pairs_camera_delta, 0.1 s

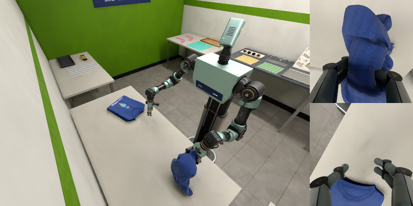R -40 88 1393, 0 74 67, -24 65 -72, 60, tips 0 -39 146, 12 38 147, -12 38 147. L 222 359 916, -44 70 56, 49 71 -51, 13, tips 0 15 143, 12 -15 146, -12 -16 145. Base. Camera 1895, 0 -75 -67

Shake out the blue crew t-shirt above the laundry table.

R: position x=+0 y=+0 z=+0 grip=-1 thumb thumb_x=+0 thumb_y=+1 thumb_z=+0 index index_x=+0 index_y=+0 index_z=+0 middle middle_x=+0 middle_y=+0 middle_z=+0 | L: position x=-25 y=-29 z=-23 rotation rx=-1.7 ry=-4.1 rz=+6.1 grip=-13 thumb thumb_x=+0 thumb_y=-24 thumb_z=-13 index index_x=+0 index_y=+21 index_z=-9 middle middle_x=+0 middle_y=+21 middle_z=-9 | base forward=+0 left=+0 turn_left=+0.0
